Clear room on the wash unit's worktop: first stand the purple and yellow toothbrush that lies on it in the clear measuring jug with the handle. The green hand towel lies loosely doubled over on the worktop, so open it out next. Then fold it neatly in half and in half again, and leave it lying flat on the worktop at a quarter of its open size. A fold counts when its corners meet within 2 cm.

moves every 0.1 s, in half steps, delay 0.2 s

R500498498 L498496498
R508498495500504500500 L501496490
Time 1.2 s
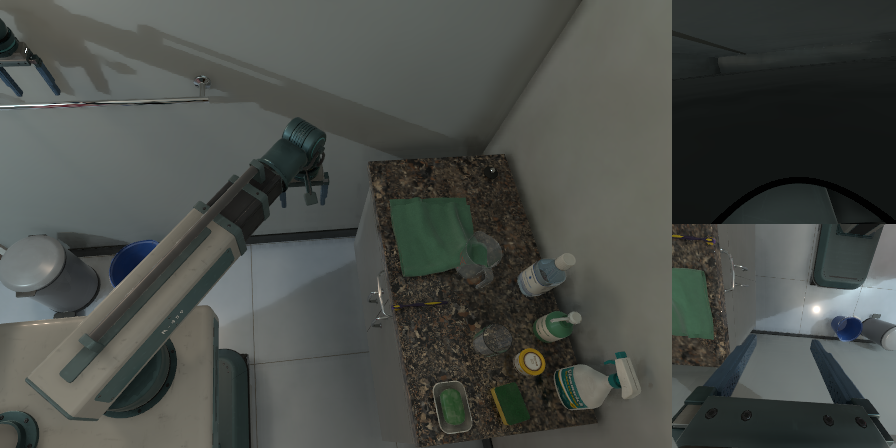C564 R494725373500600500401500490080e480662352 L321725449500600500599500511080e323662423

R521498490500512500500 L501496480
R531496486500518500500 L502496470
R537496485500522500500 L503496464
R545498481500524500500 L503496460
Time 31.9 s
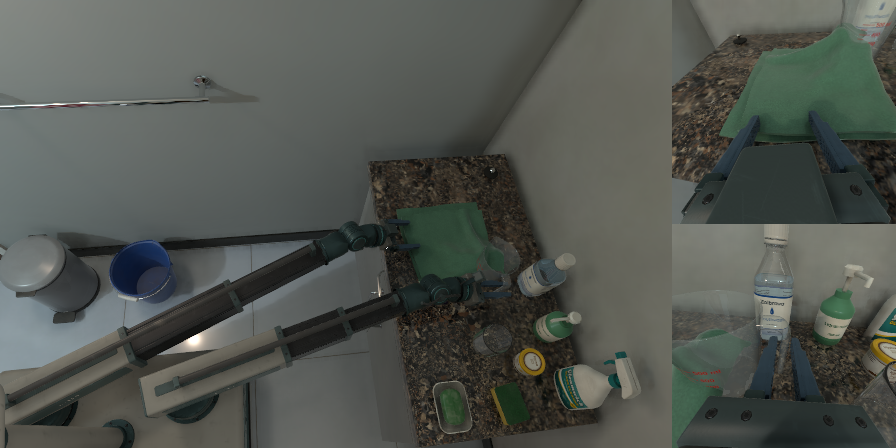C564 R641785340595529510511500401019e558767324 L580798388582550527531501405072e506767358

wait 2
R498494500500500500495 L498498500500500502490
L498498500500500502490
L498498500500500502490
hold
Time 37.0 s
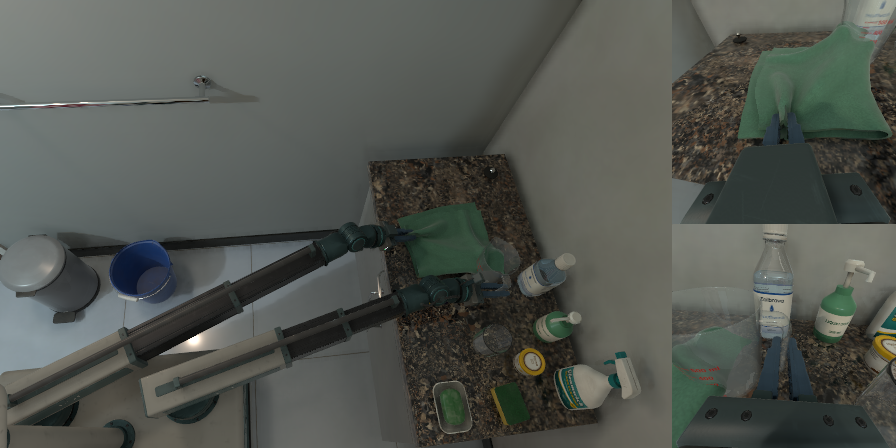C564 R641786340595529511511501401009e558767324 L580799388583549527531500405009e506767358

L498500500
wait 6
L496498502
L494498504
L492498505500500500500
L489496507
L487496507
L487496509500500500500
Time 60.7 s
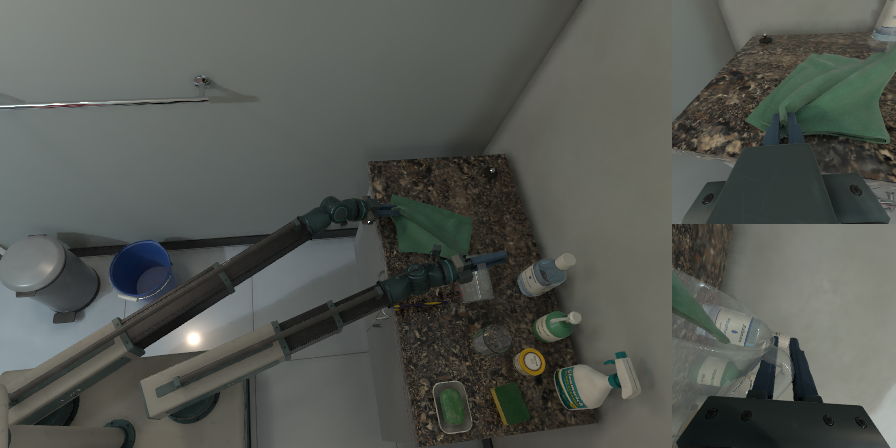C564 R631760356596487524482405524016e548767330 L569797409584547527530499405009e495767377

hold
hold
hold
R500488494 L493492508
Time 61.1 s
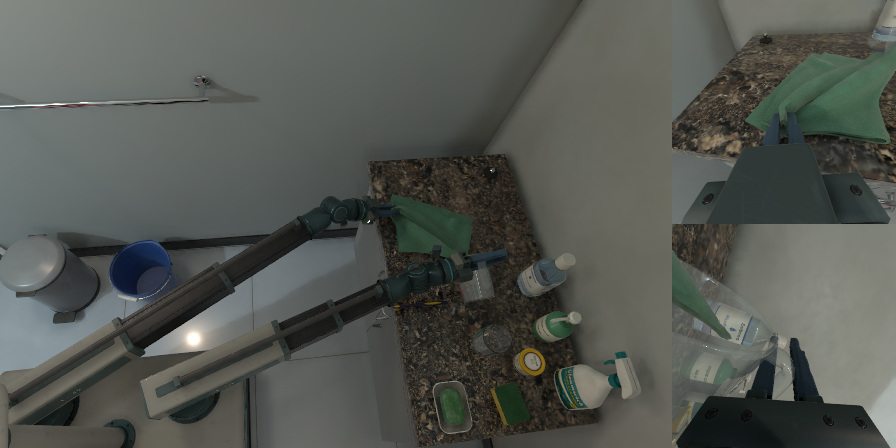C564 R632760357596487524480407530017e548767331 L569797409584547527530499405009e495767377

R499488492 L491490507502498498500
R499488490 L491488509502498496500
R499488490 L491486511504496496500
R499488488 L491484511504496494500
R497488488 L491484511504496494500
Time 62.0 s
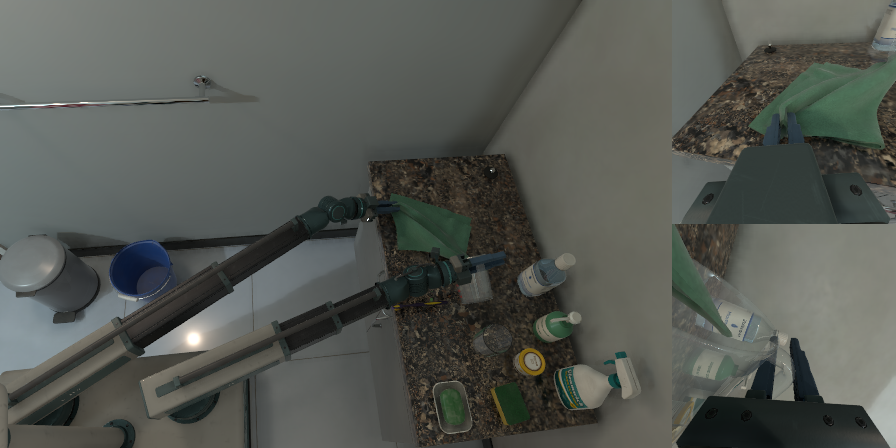C564 R630760354596487524480407530017e547767329 L568794410586541529532500405009e494767377

R499488488 L491484513504496494500
R499488488 L491484511504496494500
R499488490 L491486511
R501488492 L491488511502496496500
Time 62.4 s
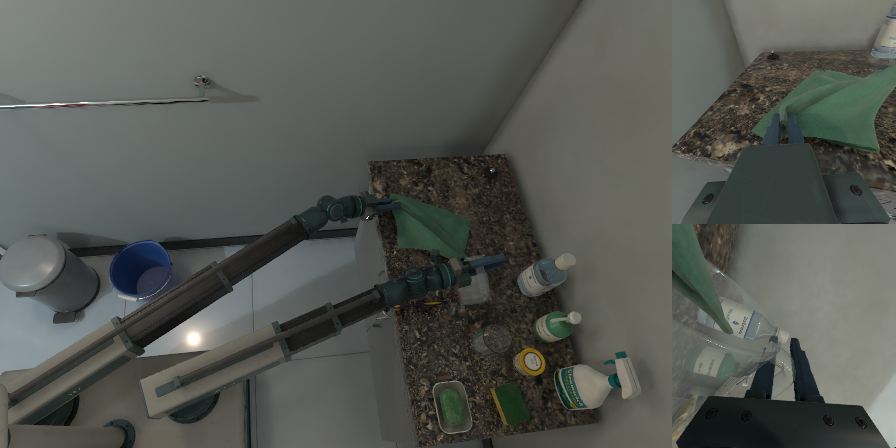C564 R630760353596487523481407530018e546767328 L568791412588537530532500405009e493767378

hold
L491492507
hold
hold
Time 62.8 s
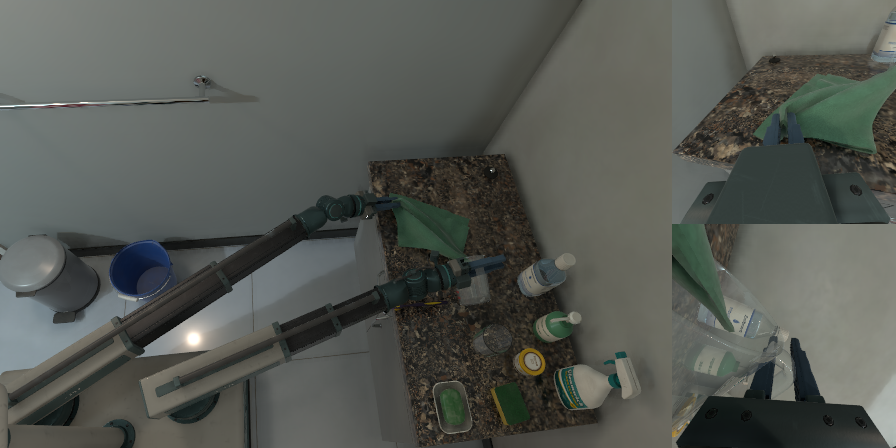C564 R630760352596487523480407530019e546767327 L568790412588536530533499405009e492767378

R500488498490500493500 L491492507502496498500
R498488500486500493500 L494490506
R498486502485500491500 L496488504504496496500
R498486504485500491500 L496488502504496496500
R496486506483498491500 L496488502502496496500
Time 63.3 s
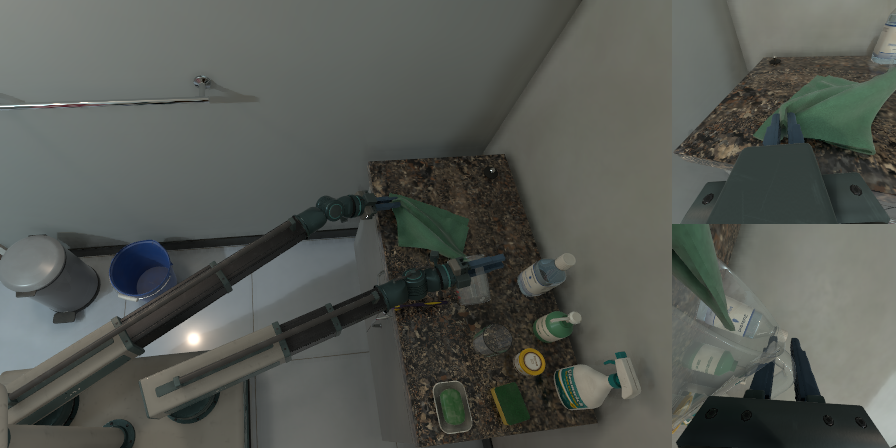C564 R629760353596487524479408533019e546767327 L568790412589534531533499406009e492767378

R496486506483498491500 L498486502502496496500
R496486506483500491500 L498484502504496494500
R495486508481500491500 L498484502
R493486510481498491500 L496486500502496496500
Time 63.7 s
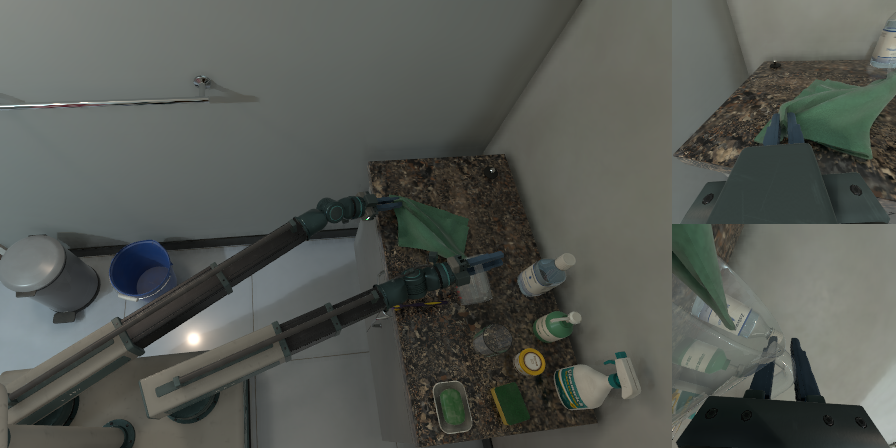C564 R628759354596486526476412541019e545767327 L569788411589532532534500406009e492767376

R493486510481498489500 L498484500502496494500
R493486510479500488500 L498484500502496494500
R493488510481500489500 L498484498502496494500
R493488510481498491500 L498484498504496494500
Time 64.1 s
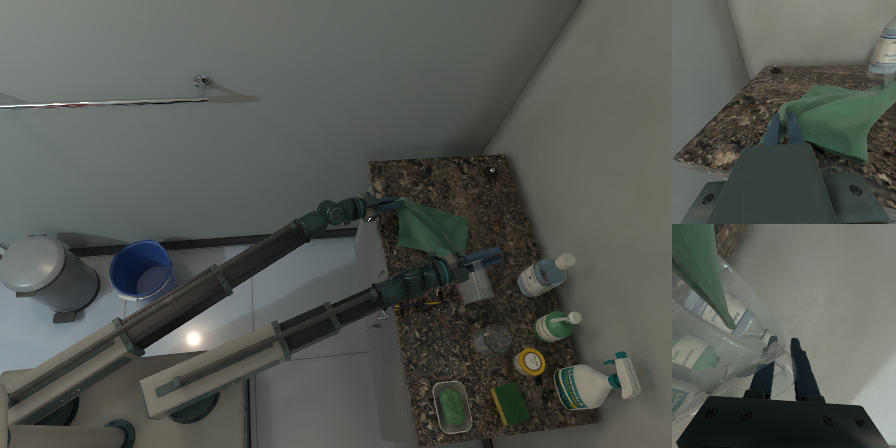C564 R627758357595484528472418550020e545767328 L570786410590529533535500406009e493767375

R493488510481498491500 L498484498
R493486510481500491500 L498482498502496496500
R491486509483500491500 L498484498502496494500
R491488507485500491500 L500486498
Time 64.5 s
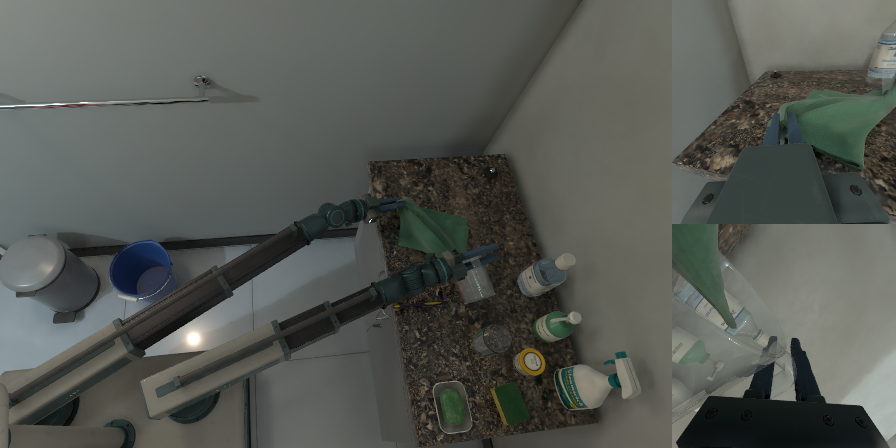C564 R626758359594483530468425558020e544767329 L571784409590526534535500406009e493767373

R493488508485498491500 L498486500502496496500
R493490508484498493500 L498486500502496496500
R494490504488500493500 L498488500
R496490502 L496490500
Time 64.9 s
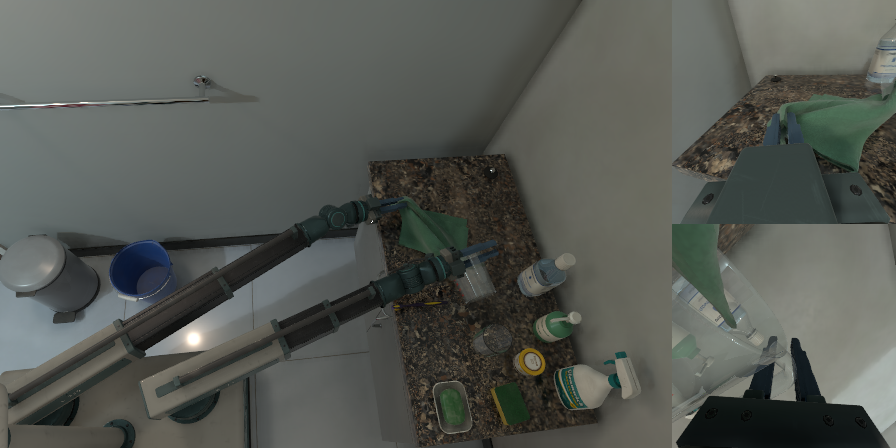C564 R625757361593482532465432564020e543767330 L571782408591523535536500407009e494767371

hold
hold
L496492504500498498500
hold
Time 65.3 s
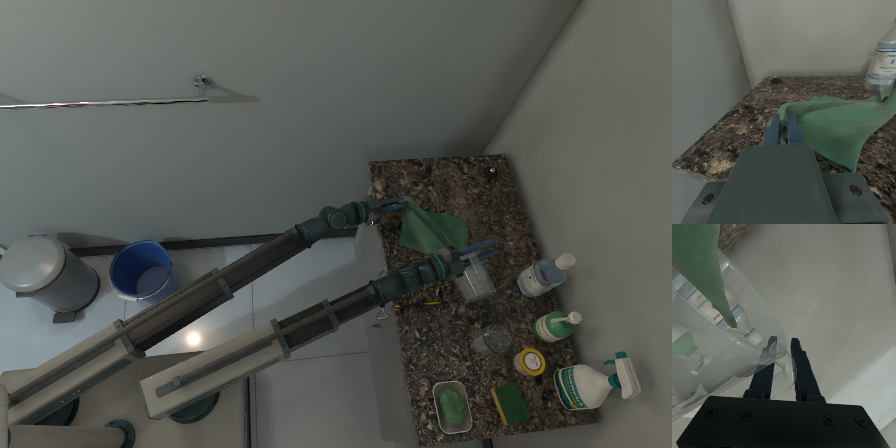C564 R624757362593482532464433566020e543767330 L572782407591522536537500407009e494767371

hold
L494494504
R498502500e504510498 L494502504e500510498
R498514500e504524498 L494514504e500524498
R498520500e504528498 L496522504e502528498
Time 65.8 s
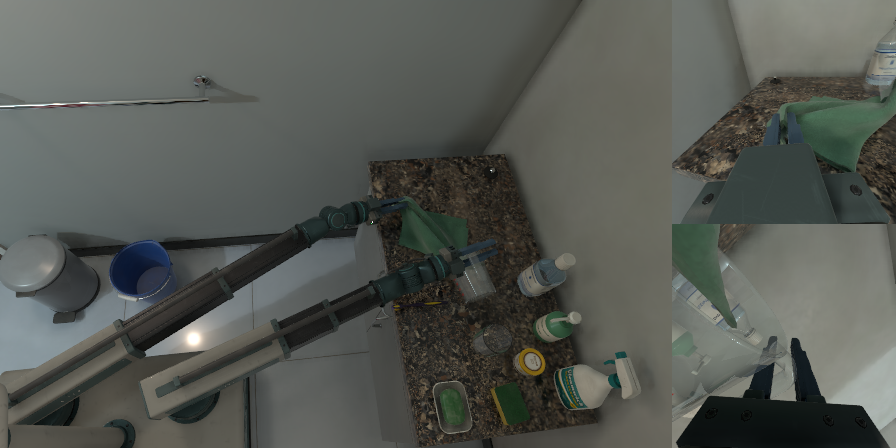C564 R624757362593482532464433566020e543767330 L572782407591522535536500407009e494767371

R498512500e504522498 L496514504e502522500
hold
L494494504
hold
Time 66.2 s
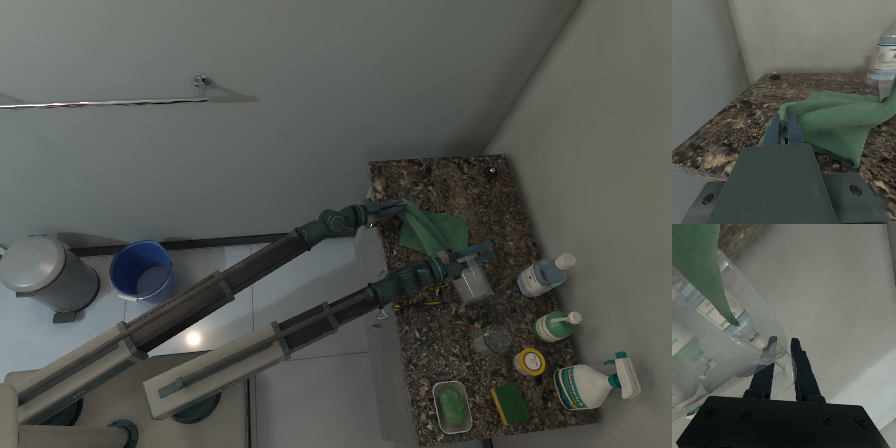C564 R624762362593482532464433566020e543772330 L572787407591522535536500407009e494772371

hold
R500492496
R501492492
R501492488
R501492486
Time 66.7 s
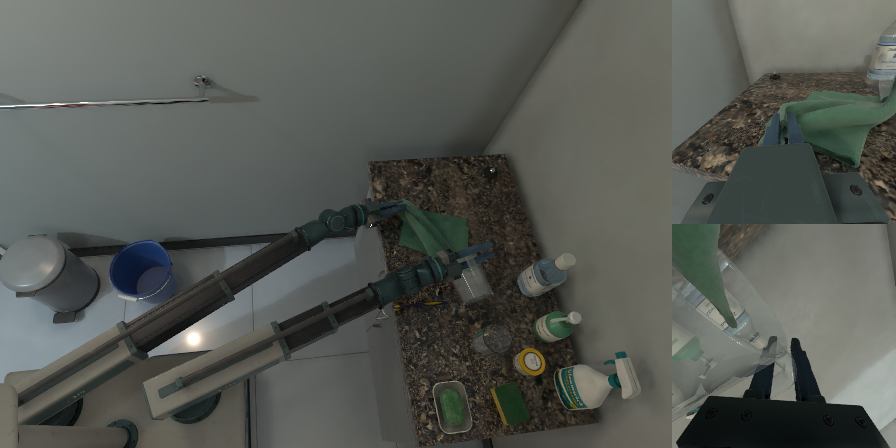C564 R624762362593482532464433565020e543772330 L572787408591522535536500407009e494772371

R499492484496502498500
R499492484
R499490484
R499490484
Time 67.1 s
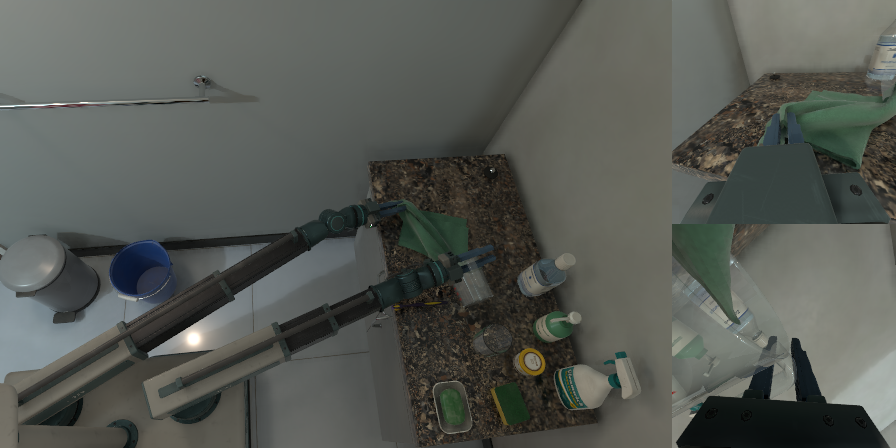C564 R625762359593482531465433565021e543772328 L572787407591522535536500407009e494772371

R499492486494502498500
R499492490
hold
R500490496496500496500
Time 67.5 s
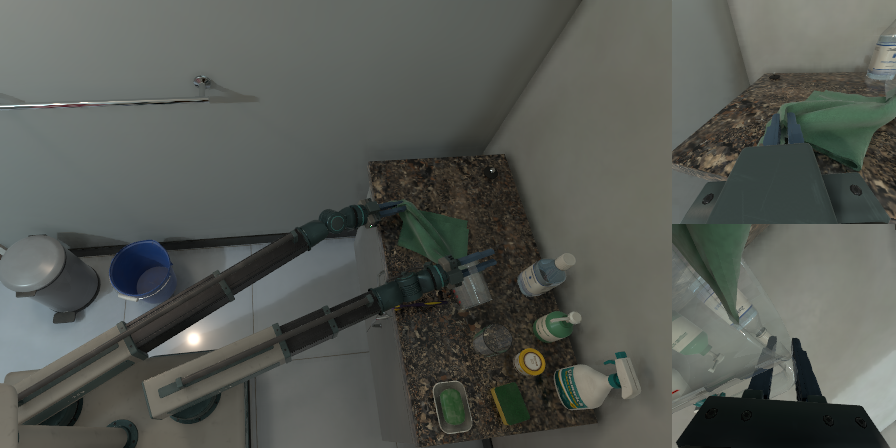C564 R625762356594482530466433566021e543772326 L572787407591522535536500407009e494772371

hold
hold
R498492500
hold
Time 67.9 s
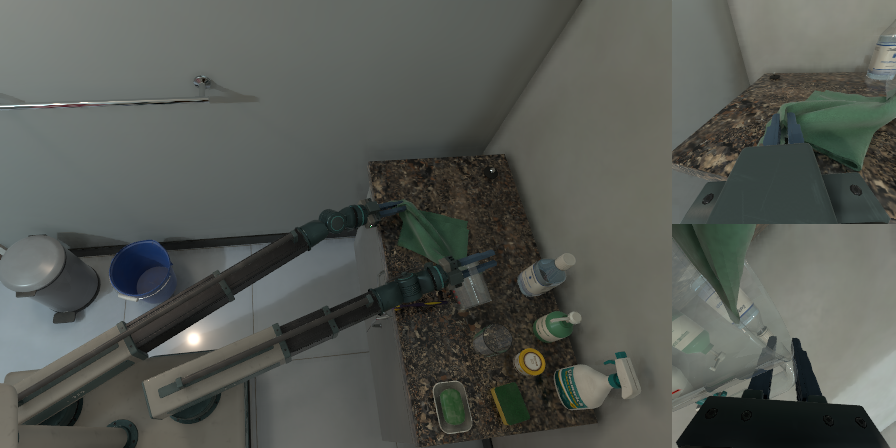C564 R625762356594482530466432565021e543772326 L572787407591522535536500407009e494772371

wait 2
R500492494
R501492490
R501492488496502498500
R499492486
R499492486
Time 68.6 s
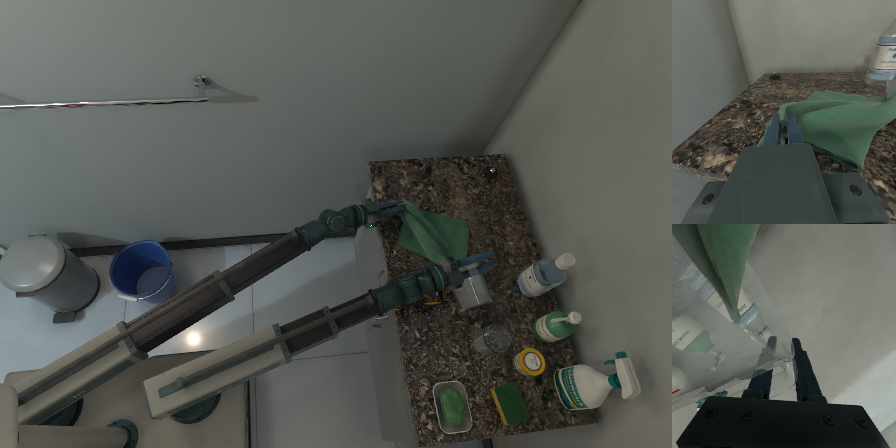C564 R625762355594482530466432565022e543772326 L572787407591522535536500407009e494772371

R499490484
R499490484496502496500
R501490484
R501492486
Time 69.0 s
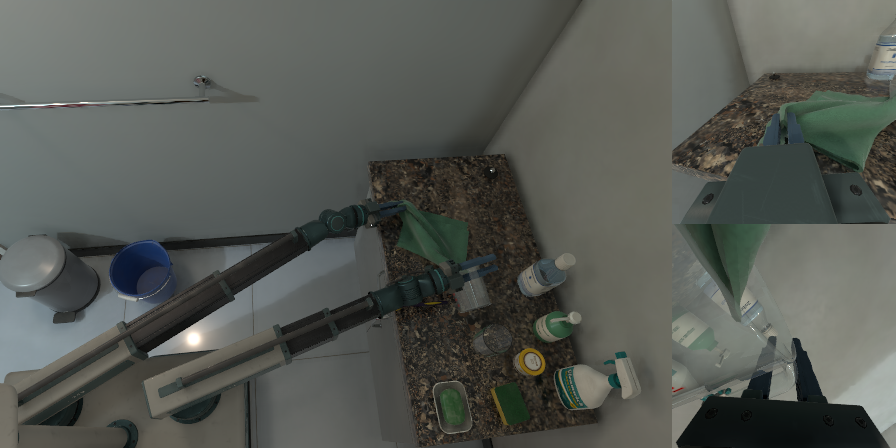C564 R625762352594482529467432565022e543772324 L572787407591522535536500407009e494772371

R499492488
hold
hold
hold
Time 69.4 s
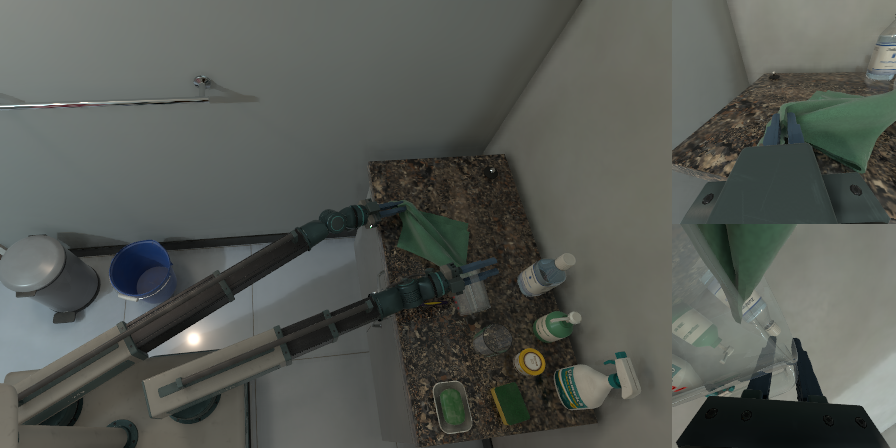C564 R625762349594482527468431565022e542772322 L572787407591522535536499407009e494772371

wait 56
L493494510
L491494513
L491494517
L491492517
L493494512
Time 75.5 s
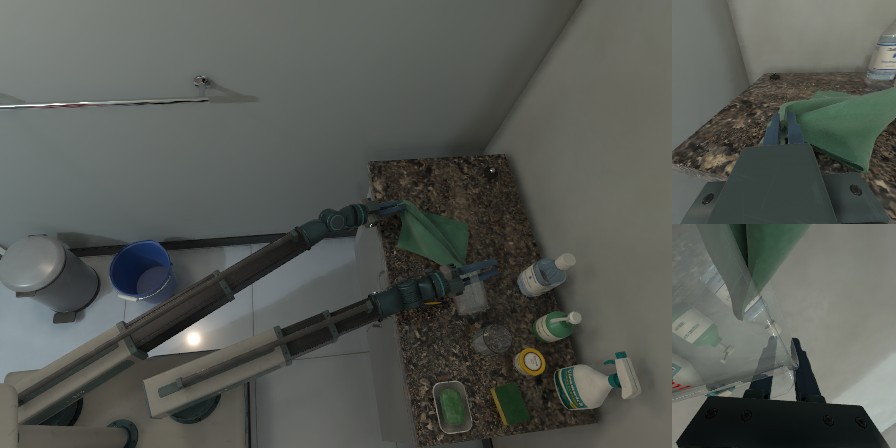C564 R625762349594482527468431565014e542772322 L571787408591522535536500407009e494772371

R500492498496500498500 L493494512
L493494514
L491494513
hold
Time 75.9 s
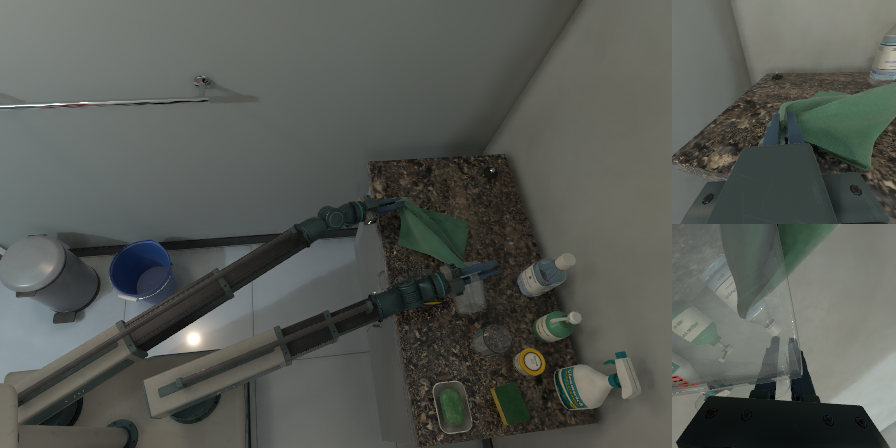C564 R625762349594482527468432566013e543772322 L571787410591522535536499407009e493772373

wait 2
L493494510
L491494513
L491494515502496500500
L489494517
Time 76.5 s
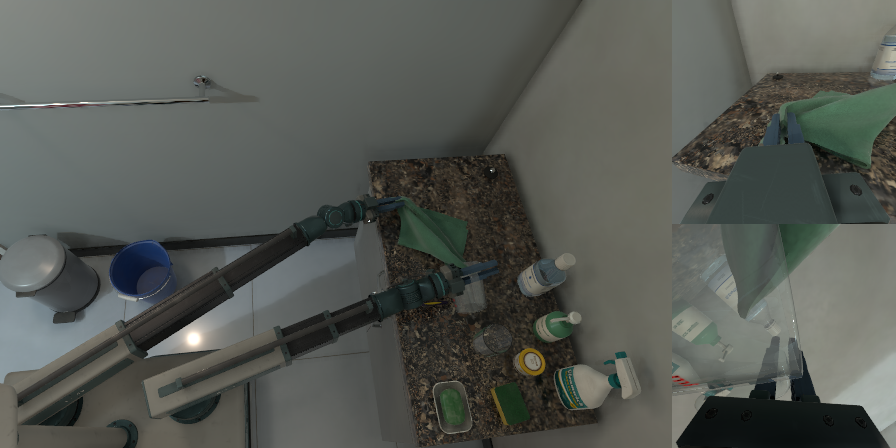C564 R625762349594482527468432566013e543772322 L571787411591522535536499407009e493772374

L489494519
L488494521
L488494521
L488496521
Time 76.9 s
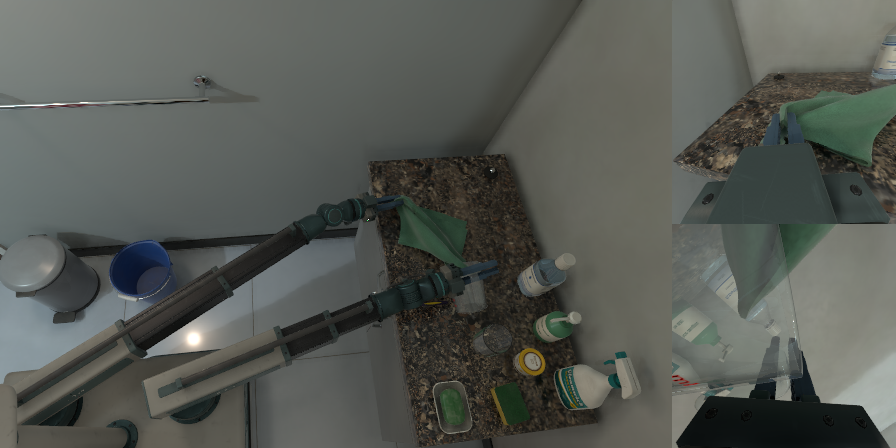C564 R625762349594482527468432566013e543772322 L570787412591522535536500407009e492772376

hold
R500492498
L489494515
hold
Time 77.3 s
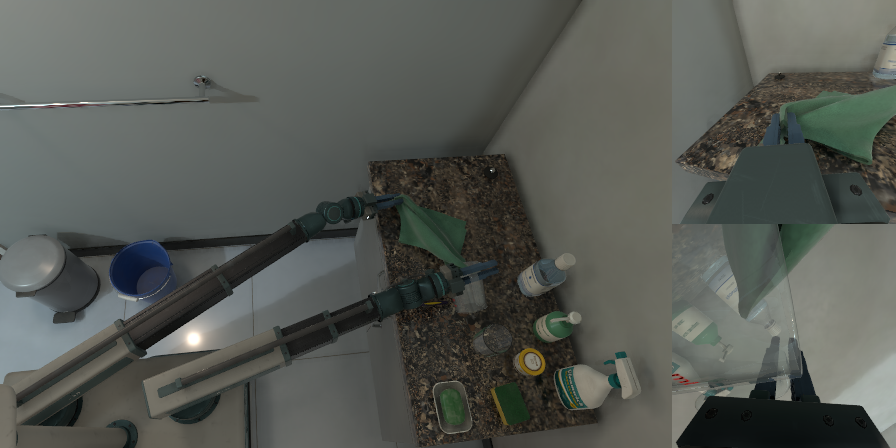C564 R625762349595482527468432566013e543772322 L570787414591522534535500406010e492772377

L489496515
hold
L489496519
L488496521
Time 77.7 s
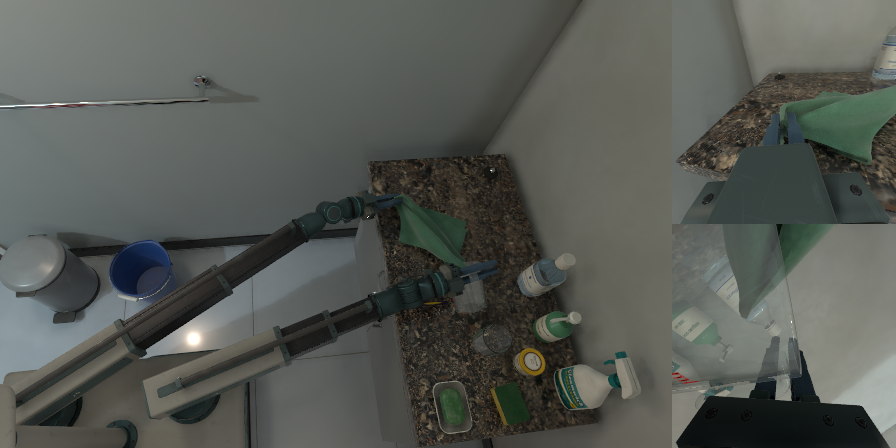C564 R625762349595483527468432567013e543772322 L570786414591522534535500406010e492772377

L486496525
L486498527
L486498529
L486498531
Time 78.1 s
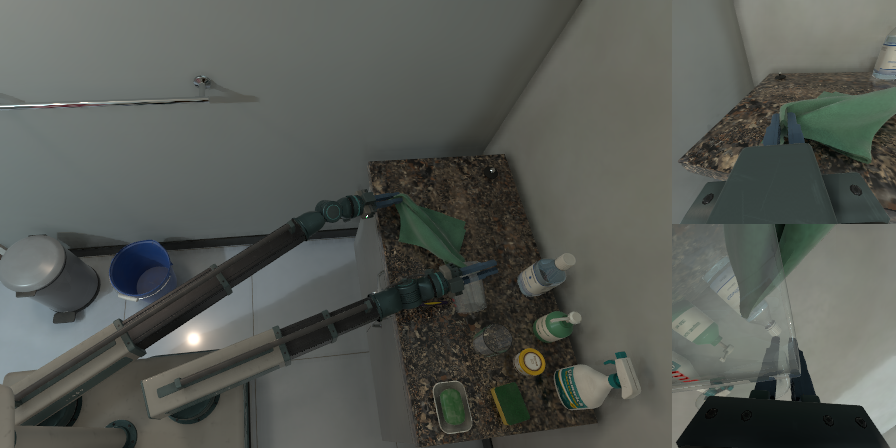C564 R625762349595483527469432567013e543772323 L569786415591522534535499406010e492772378

L484498531
L484498531
hold
hold
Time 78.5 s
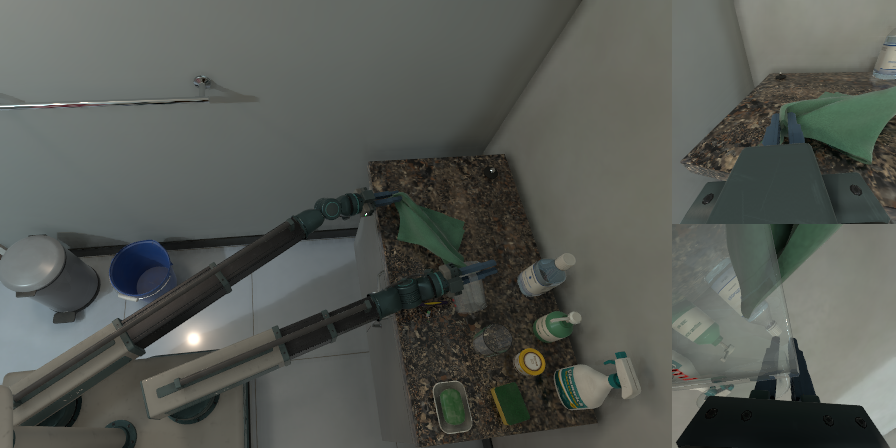C564 R624762349595484527469433567012e542772323 L569786416592522533534499406010e492772380

hold
L488502523
L489504519502492502500
L489506513502492502500
L489508509502492504500
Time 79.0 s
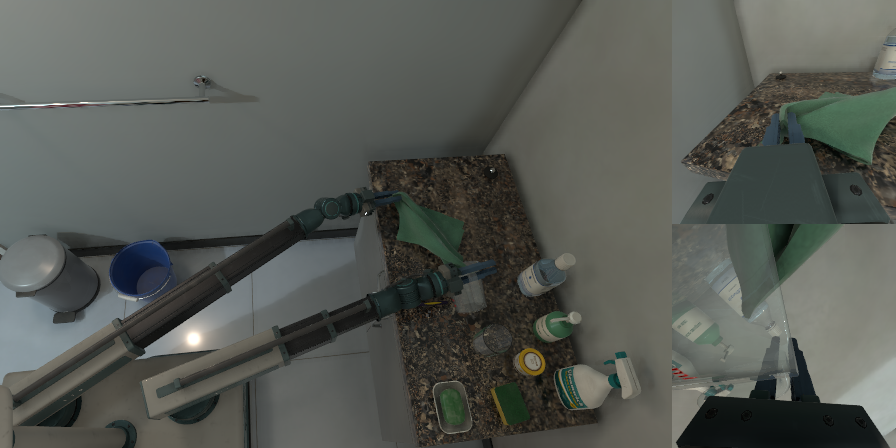C564 R624762350595484527469433568012e542772323 L569786416592522533534499406010e492772380

L492508505502494504500
L494508502500494504500
L496510498500496504500
L496512494500496506500
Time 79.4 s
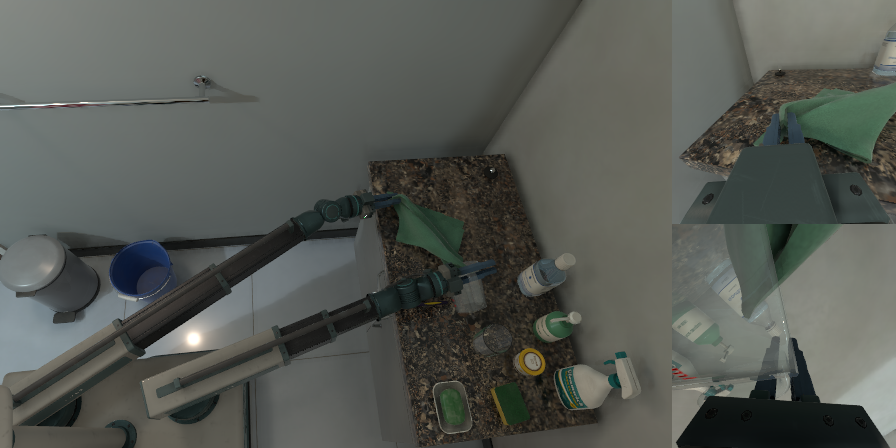C564 R624762350595484527469433568012e542772323 L568788414591524533535500406010e492772378

L499512490500496506500
R506486496 L501512488500498506500
L501512488500498506500
L501512488500500506500
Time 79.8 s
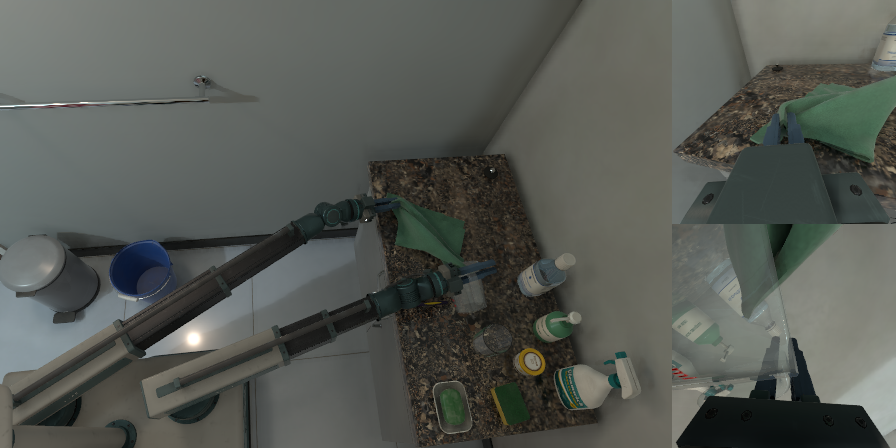C564 R624762350595484527469433568012e542772323 L568790411590528534535500406009e492772375

L501512486500500506500
R506486496 L503512484498500504500
L505510484498500504500
L503506486500500504500
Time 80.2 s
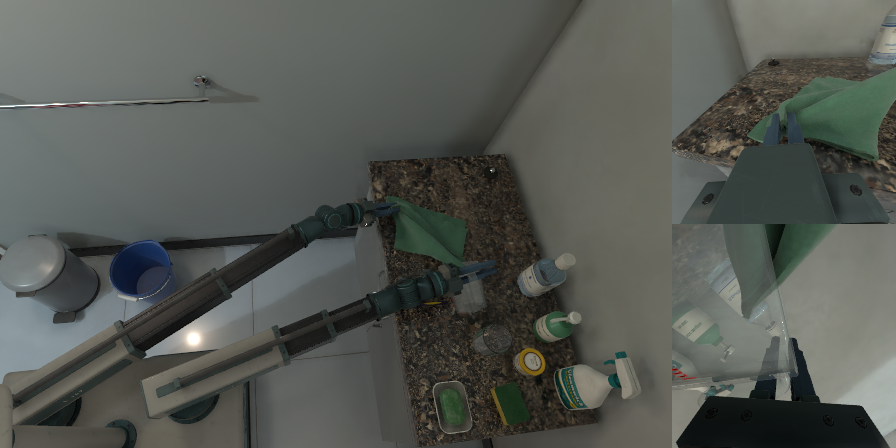C564 R624762349595484527470433567012e542772323 L568792408589531533535500406009e492772373

L499504488
R498486500 L497502488500500502500
L497498492500500502500
hold
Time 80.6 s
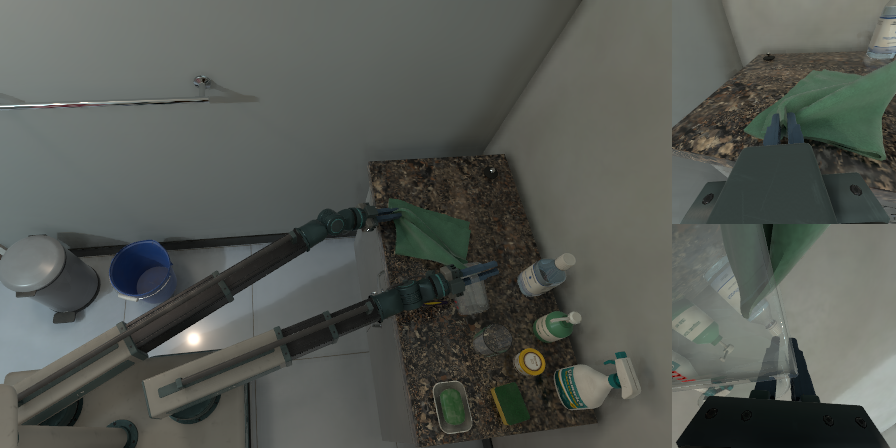C564 R625762349594482528468433567012e543773322 L569795405588534532534500406009e493773370

R498494500 L498494500
hold
R498494500
hold
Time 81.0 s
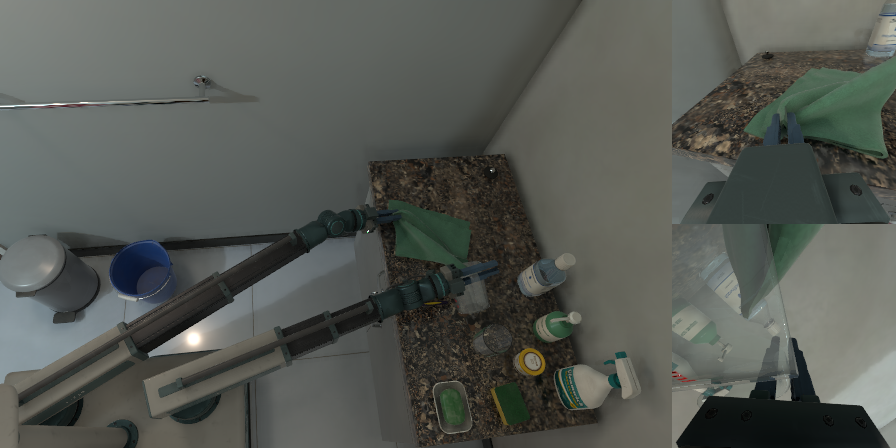C564 R625761349594481528467433566012e543773322 L569795404588535532534500406009e493773369

hold
R498490498 L498490500
R498478498e502482500 L498478500e502482500
R498462498e504468500 L496462500e502468500
R498448498e504460500 L496450498e500460500
R498438498e506456500 L498440498e500456498
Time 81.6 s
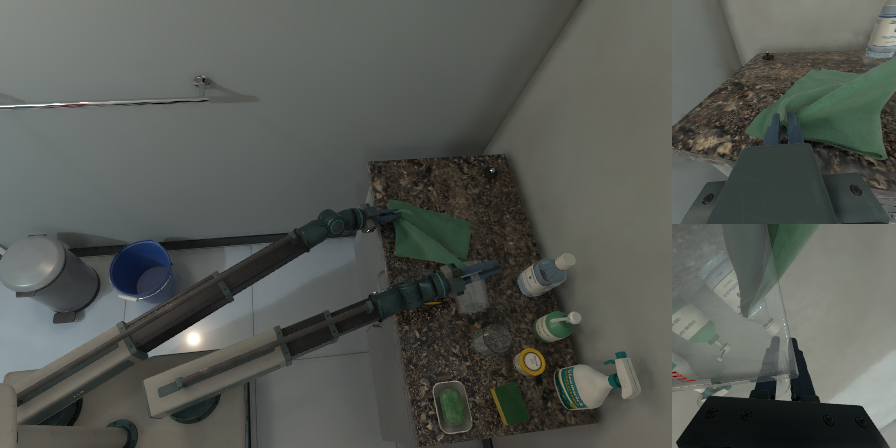C564 R625760349594481528467433566012e543771322 L569793404588535532534500406009e493771369

R498436500e506456500 L498438500e500456500
R500442500e504456500 L498442500e500456500
R498446498e504456500 L498446500e502456500
R498452498e502458500 L498452500e504458500
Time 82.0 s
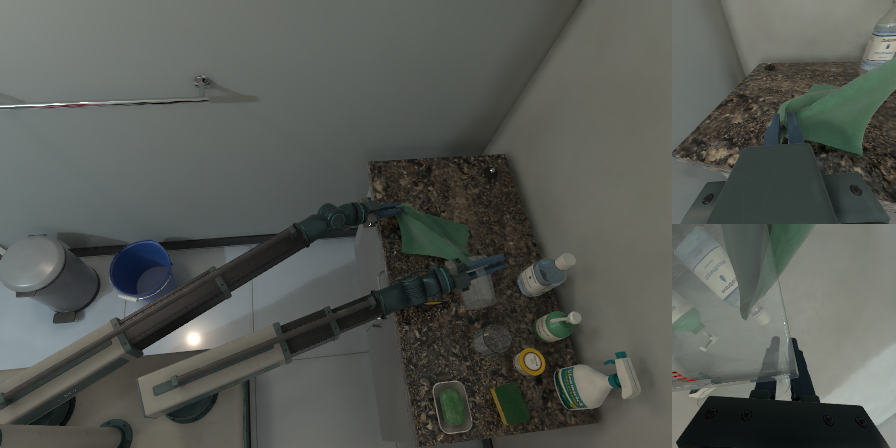C564 R625749349594480528466433566012e543761322 L569783404589533532534500406009e493761369

R498462498e502460500 L498464500e504460500
hold
L498494498
hold
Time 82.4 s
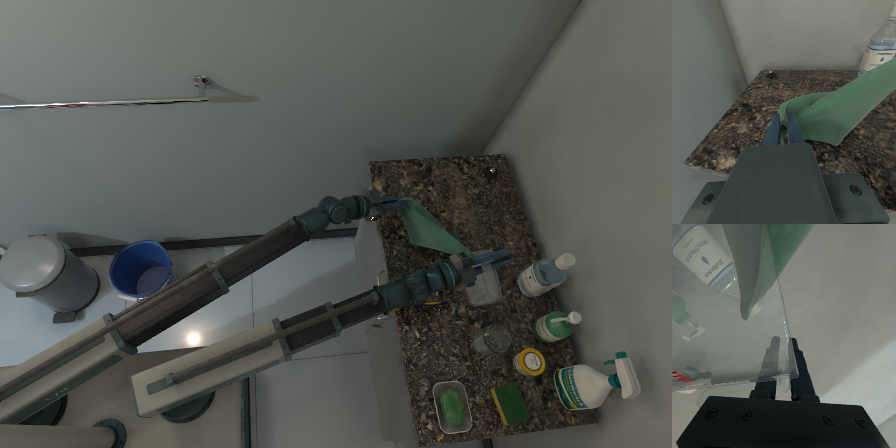C564 R625740349594481528467433566012e543751322 L569774404588535532534500406009e493751370

L496494500
L496494500
hold
hold
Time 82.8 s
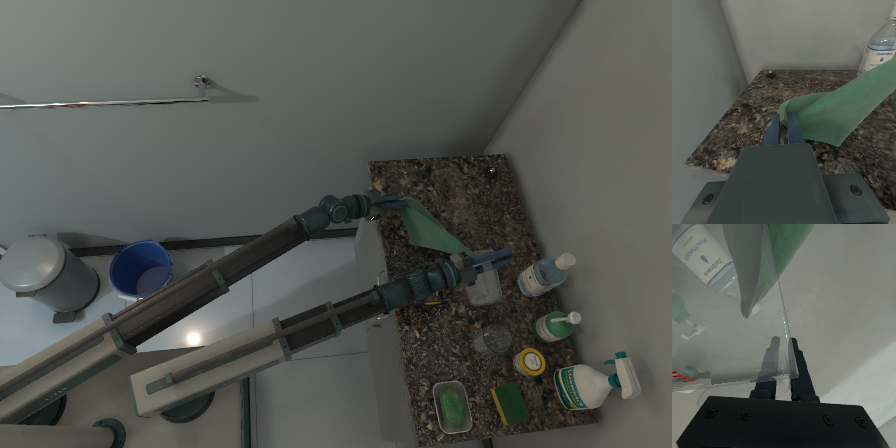C564 R625740349594481528467433566012e543751322 L569774404588535532534500406009e493751369

hold
hold
R502500502498498502500 L496498500500498502500
R504508506496498506500 L496504500498498504500
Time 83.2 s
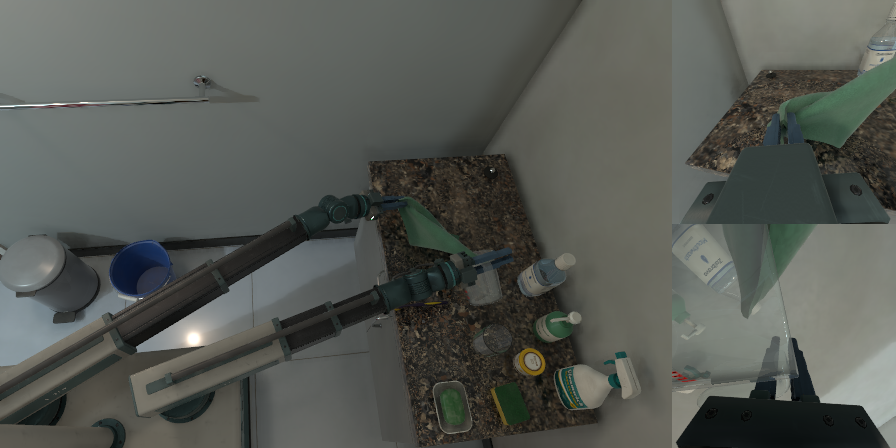C564 R625740349594481528467433566012e543751322 L569774404588535532534500406009e493751369

R505512508495496508500 L496508500498498506500
R507514509493494508500 L494508500498498506500
R507518509493494510500 L494510498498498506500
R507522511493494512500 L494512498497498508500
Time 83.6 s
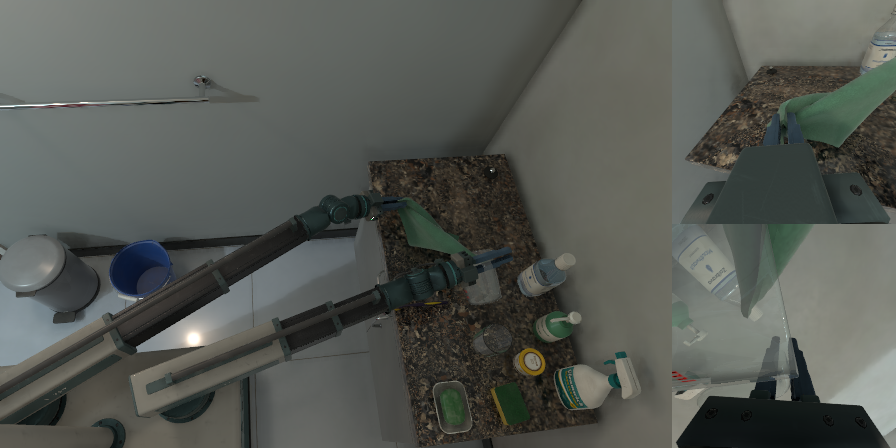C564 R627743351594486530468433567012e544751322 L569776404587538533535500406009e493751369

R505522510493494512500 L494512500497498508500
R505522510493494512500 L494512500497498508500
R505524510491494511500 L496514498497498510500
R507526511491494511500 L496514498495496510500
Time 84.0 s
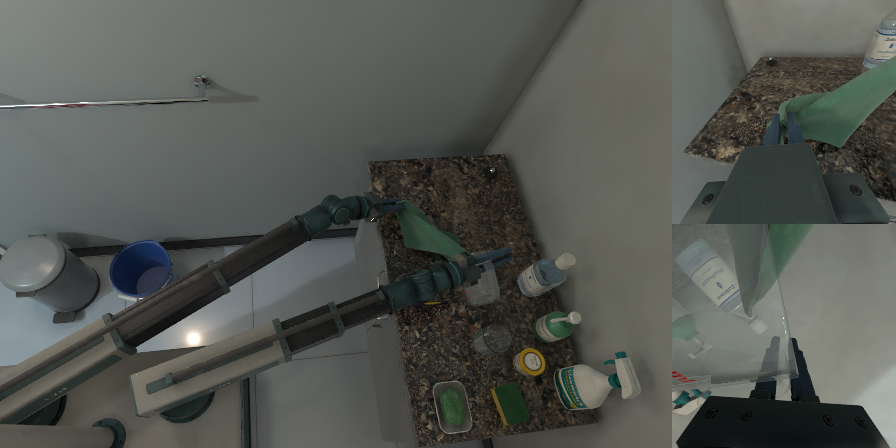C564 R629749353594495535471433569012e546751322 L568779404584544532536500407009e494751369

R507526511493494514500 L494514498495496510500
R505526510493494514500 L494514500497498510500
R501526510491494513500 L494512500497498510500
R501526508491492511500 L494512498497496508500
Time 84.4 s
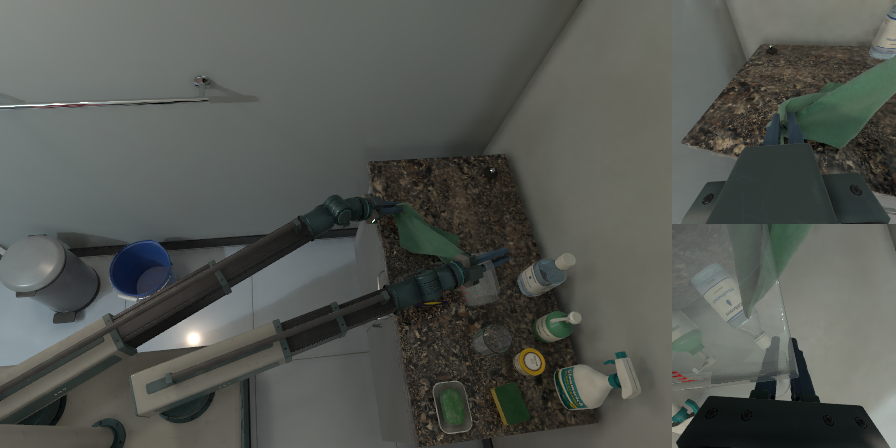C564 R630755356592505539474434571012e549751322 L567783404580550533538500407009e496751369

R502524506493494512500 L494512496495496508500
R500522506493494512500 L494510498495498508500
R498520506493494512500 L494510498497498508500
R500518504495494510500 L494508498497498508500
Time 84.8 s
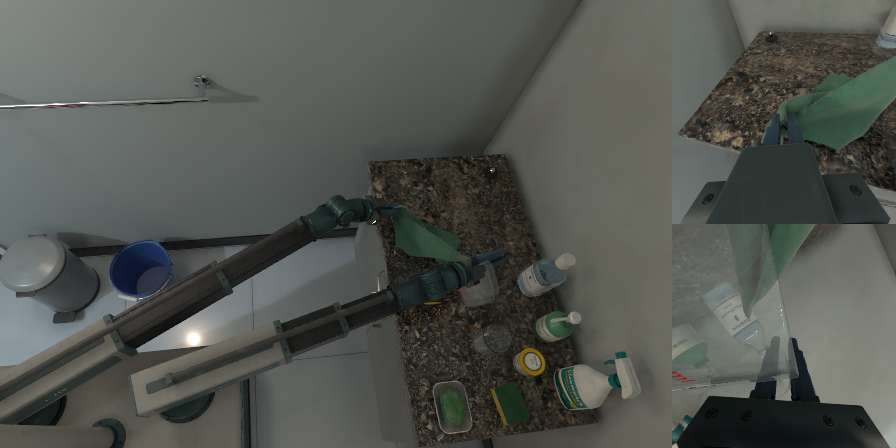C564 R631761358589515542476436573012e551751322 L567787403576556533539500408009e497751369

R500514504495496508500 L496506498498498506500
R500512502495496508500 L496504500
R498506502 L498500498500498502500
L498496498
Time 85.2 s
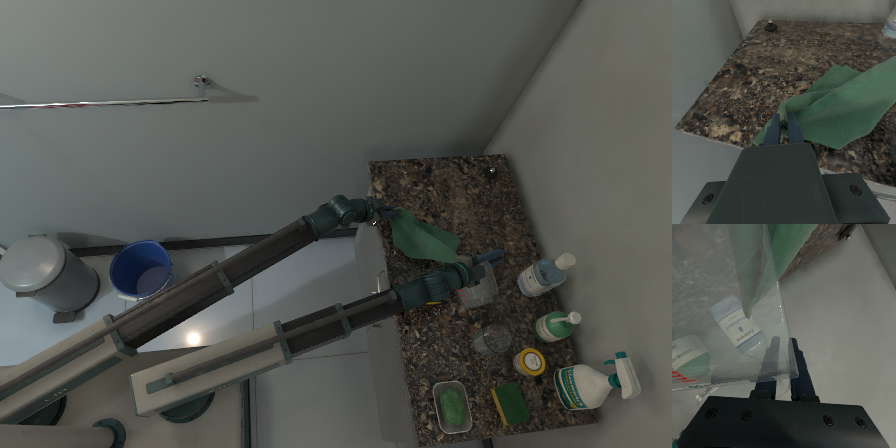C564 R631766359587522545478437574012e553751322 L566790403573560532540500408009e499751369

hold
hold
R498496498498500500500
R498494498 L498494500
R498486498e504490500 L498486500e504490500
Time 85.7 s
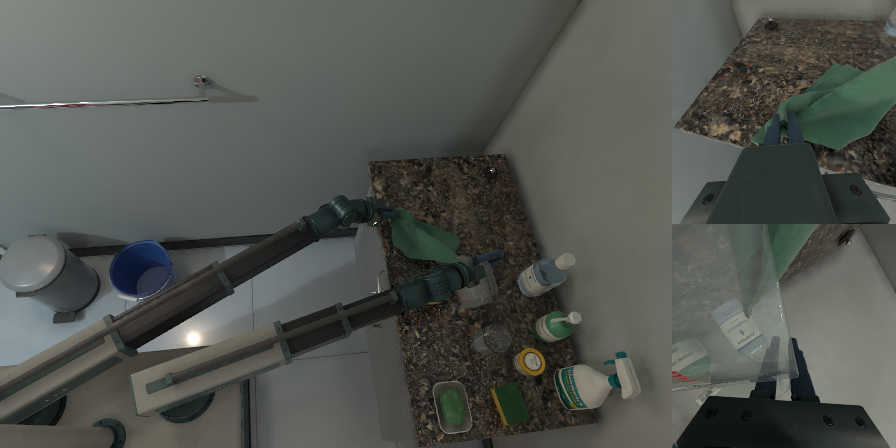C564 R631767359586524545478437574012e554751322 L566790403573561532541500409009e499751369

R498470498e504474500 L498470500e504474500
R498454498e504462500 L498454500e502462500
R498442498e502456498 L498442500e500456498
R498438498e502456498 L498438500e498456498
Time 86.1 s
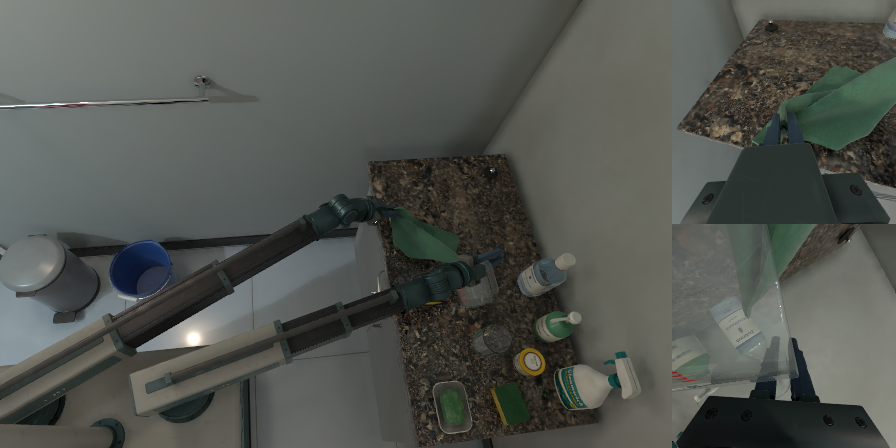C564 R631764359586524545478437575012e554749322 L566787403573561532541500409009e499749369

R498442498e502456498 L498442498e500456498
R498450498e504456500 L498448498e502456500
R498462500e506458500 L498460498e508458503
L496478500
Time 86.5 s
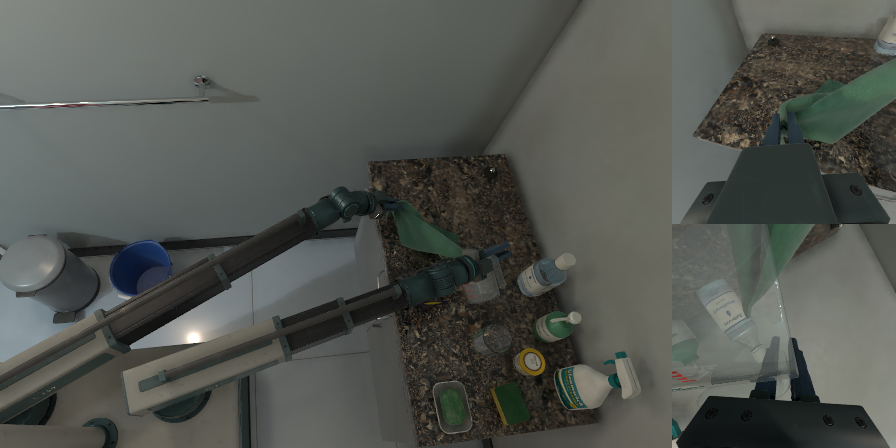C564 R632753359586522545478437574012e553739322 L566776403574559533541500409009e498739369

R498492498
L498498500
hold
hold
